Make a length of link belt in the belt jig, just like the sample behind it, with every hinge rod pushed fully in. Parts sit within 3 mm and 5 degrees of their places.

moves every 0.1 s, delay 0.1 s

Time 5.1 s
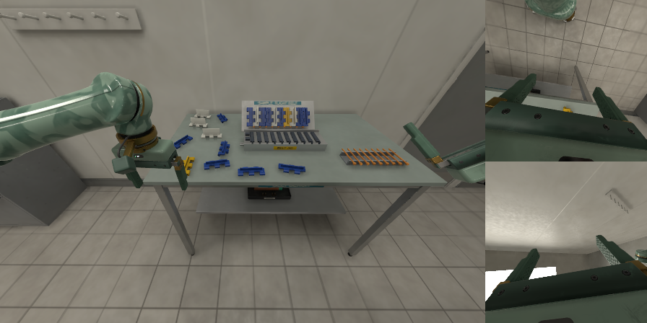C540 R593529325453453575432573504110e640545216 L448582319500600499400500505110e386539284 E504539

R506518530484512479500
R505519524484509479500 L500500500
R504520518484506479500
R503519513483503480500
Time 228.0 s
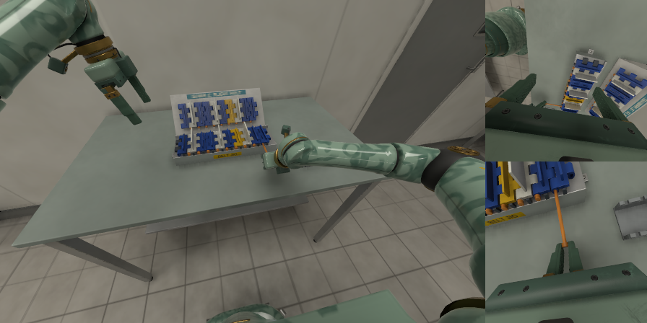C547 R528615355488582556598500521010e603562302 L430559350519598504479500598110e406530282 E489546

R497499516
R497499515
R498499509
hold
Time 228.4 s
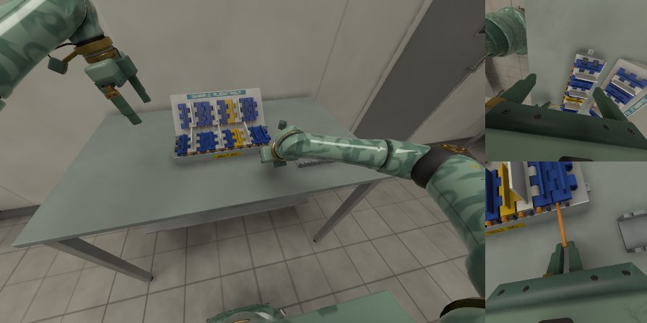C547 R526615361488582556598500521010e600562304 L430559350519598504479500598110e406530282 E489546

hold
hold
R499500506
R498500512
R497499516
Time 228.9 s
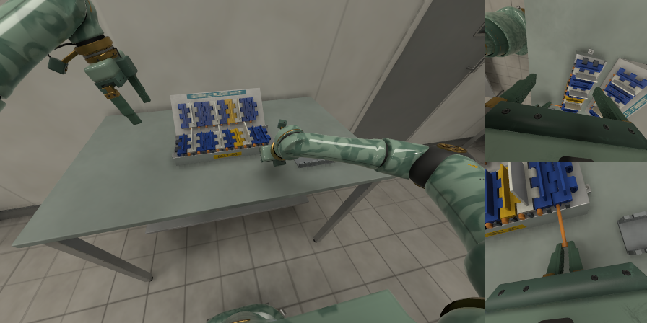C547 R526615362488582556598500521010e599563305 L430559350519598504479500598110e406530282 E489546

R496499518
R496499518501500500500
R496498518
R497499518e490496506
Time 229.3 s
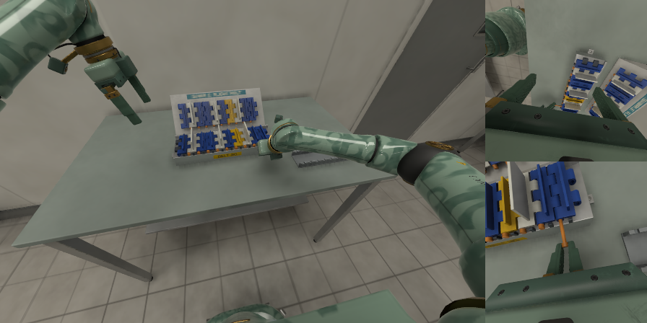C547 R524615370488582556598500521011e595563307 L430559350519598504479500598110e406530282 E489546

R497499516
R498499509
hold
hold
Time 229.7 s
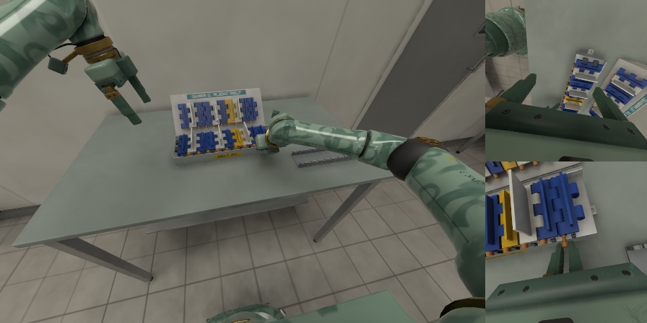C547 R523615377488582556598500521010e591562309 L430559350519598504479500598110e406530282 E489546

hold
R500499499500500500510
R500499500500500500509
hold
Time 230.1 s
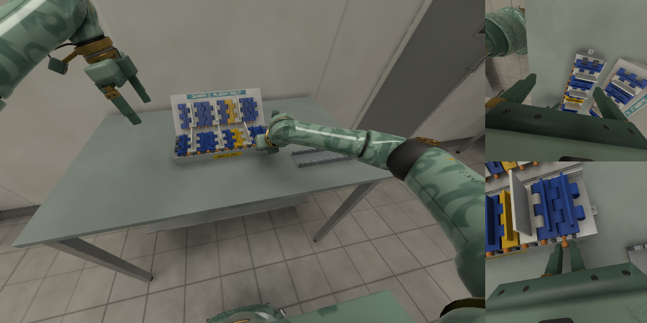C547 R523615377488582556598500521021e591562309 L430559350519598504479500598110e406530282 E489546

hold
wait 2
R502498491
R504498484
R509498490
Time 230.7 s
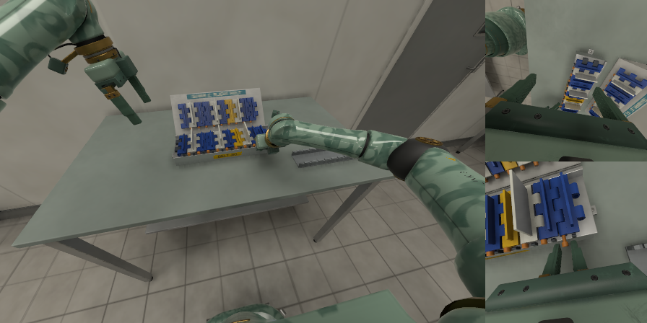C547 R523614376488582556598500521019e592562308 L430559350519598504479500598110e406530281 E489546

R513499500
R508500506
R501500510
R497499511
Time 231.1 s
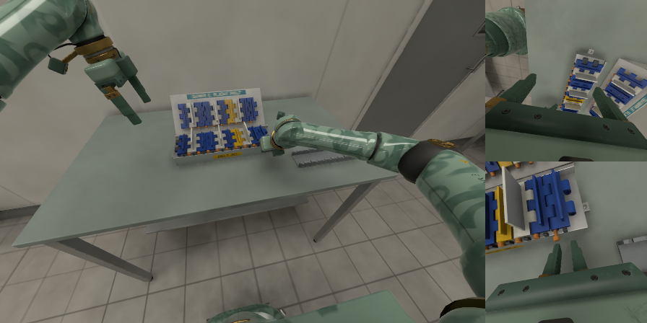C547 R527614374488582556598500521019e595562307 L430559350519598504479500598110e406530282 E489546

R498498510
R499499506
hold
hold
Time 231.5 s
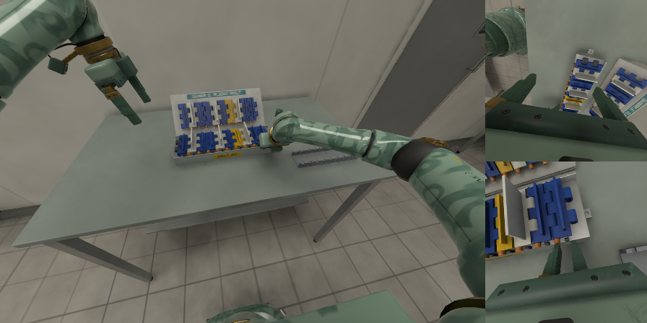C547 R526614378488582556598500521019e593562308 L430559350519598504479500598110e406530282 E489546

hold
R502499491
R506497481
R512491474
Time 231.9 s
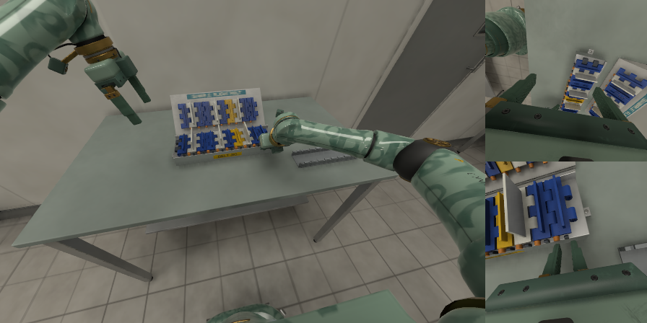C547 R527614376488582556598500521019e594561307 L430559350519598504479500598110e406530281 E489546

R519483473
R527473477
R532465483
R533463487
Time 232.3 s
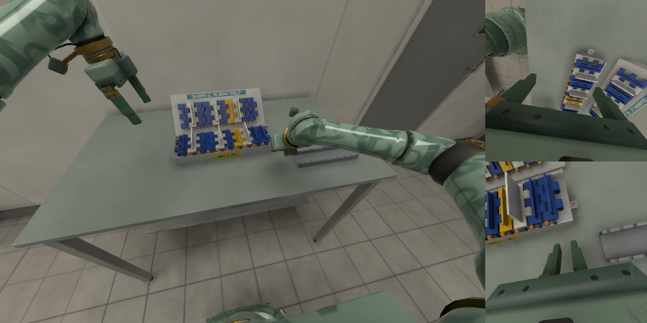C547 R535607367488581557598500521019e605558302 L430559350520598504479500598110e406530282 E489546

R532465488
R527471490
R519479492
R510487496
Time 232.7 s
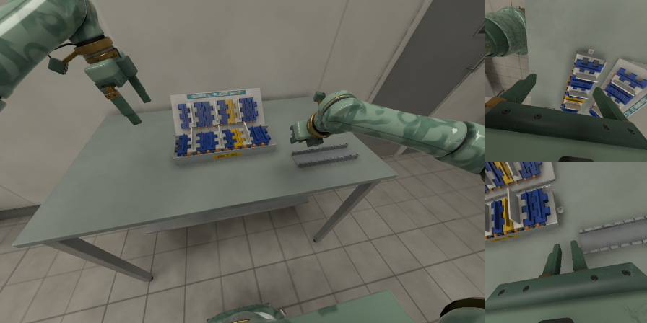C547 R549591361488582556598500521019e617550294 L430559350519598504479500598110e406530282 E489546

hold
hold
hold
R501500499500500500540
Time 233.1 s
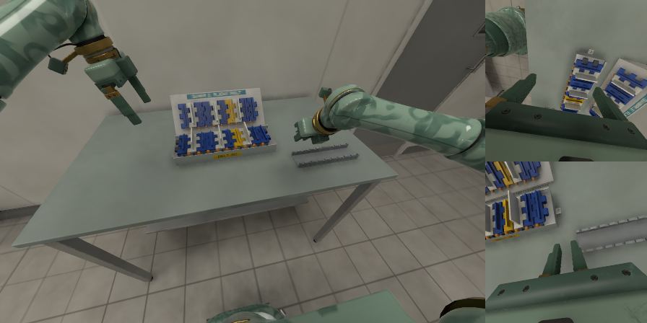C547 R550589361488582556598500521019e619549292 L430559350519598504479500598110e406530282 E489546

R501500499500500500540
R500499499500500500540
R500499499500500500540
R500499499500500500537
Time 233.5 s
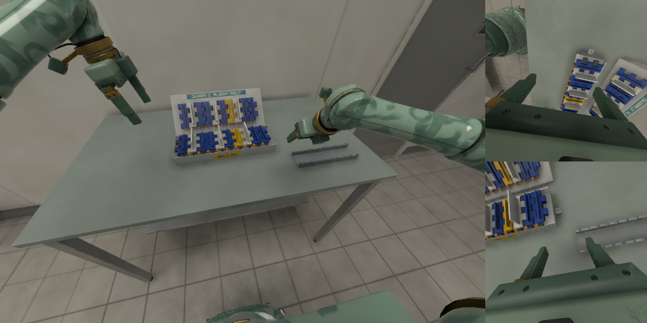C547 R551589361488582556598500521088e619549292 L430559350519598504479500598110e406530282 E489546

hold
R500500500
hold
hold
hold
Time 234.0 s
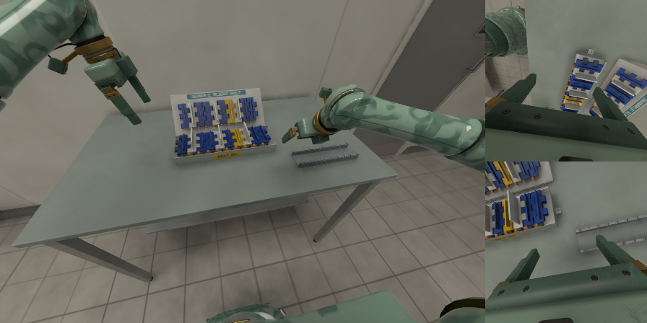C547 R551589361488582556598500521110e619549292 L430559350519598504479500598110e406530282 E489546

R500499499
hold
hold
hold
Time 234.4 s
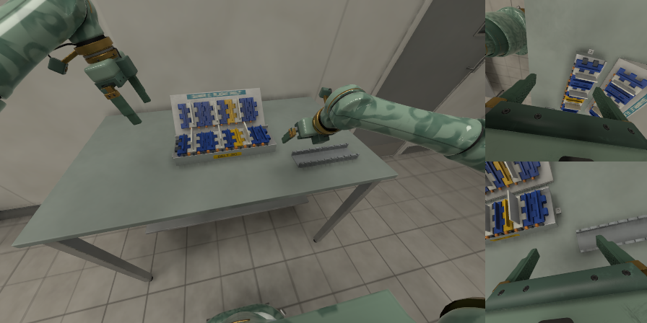C547 R551589361488582556598500521110e619549292 L430559350519598504479500598110e406530282 E489546

hold
hold
hold
hold
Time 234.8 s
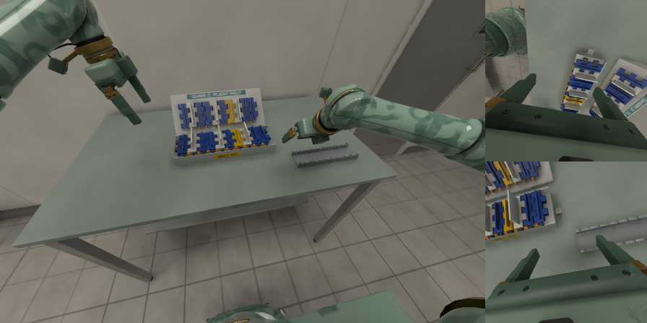C547 R551589361488582556598500521110e619549292 L430559350519598504479500598110e406530282 E489546

done
